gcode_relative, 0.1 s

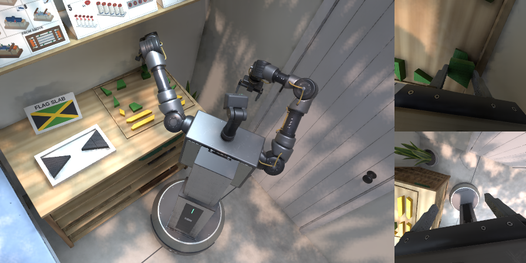R 457 -25 274, 0 0 -100, 0 -100 0, 110. L 514 629 93, 0 0 -100, 48 88 0, 54. Base. Camera -751 63 1574, 54 5 -84, 35 -92 17

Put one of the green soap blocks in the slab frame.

T2 G91 G1 X-21.0 Y9.5 Z0.7 A0.1 B-0.3 C2.7 S50.2
